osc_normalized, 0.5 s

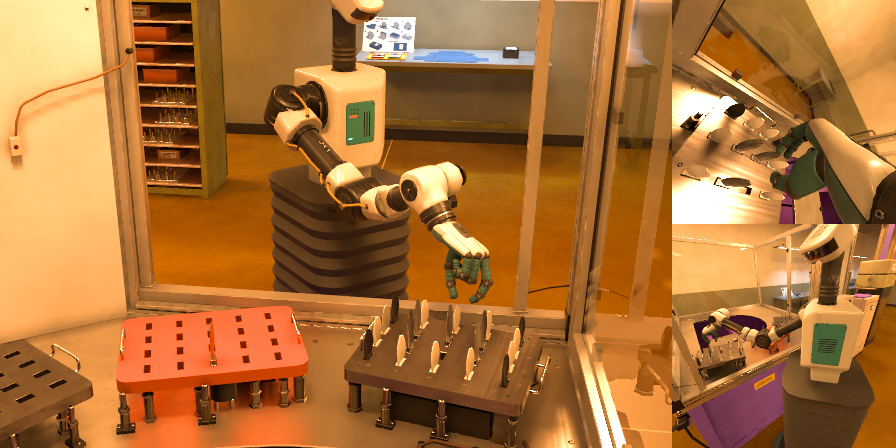R 705 -175 218, 18 -22 -96, 89 44 6, 27, tips 15 26 125, 24 67 126, 7 68 125, -10 41 64, -22 39 57. Base. Camera 1767 -1113 879, -80 49 -35, 52 85 0

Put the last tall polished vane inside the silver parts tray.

[-0.324, -0.661, -0.017, -0.023, 0.009, 0.172, 0.45, 0.000, 0.000, 0.000, 0.000, 0.000, 0.000, 0.000, 0.000, 0.000, 0.000, 0.000, 0.011, -0.001, -0.001, 0.013, 0.000, 0.000, 0.000]
